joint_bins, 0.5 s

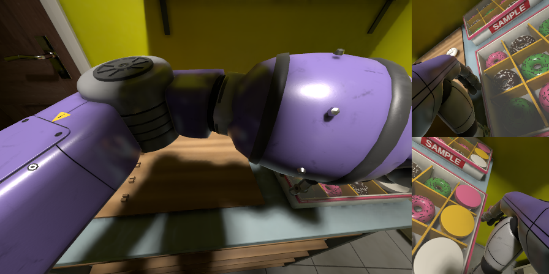R joints 116 112 -75 118 -91 55 -166, 409 -482 48, 2 2 -100, 100 -10 1, 92, tips 11 -6 124, 21 100 126, 4 102 125, -13 102 122. L joints 136 -19 -86 97 65 -111 117, 392 -202 52, 1 3 -100, -99 -14 -1, 60, tips 6 -10 124, 20 -86 125, 6 -85 125, -10 -41 64. Torso joints 233. Base. Camera 221 -5 323, 76 -5 -65, -7 -100 0

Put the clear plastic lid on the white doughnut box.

127 128 127 129 126 126 130 247 128 128 128 129 135 126 128 128 128 128 128 128 127 127 127 126 127 129 128 159 128 128 128 128 128 128 128 128 128 128 128 128 128 128 128 128
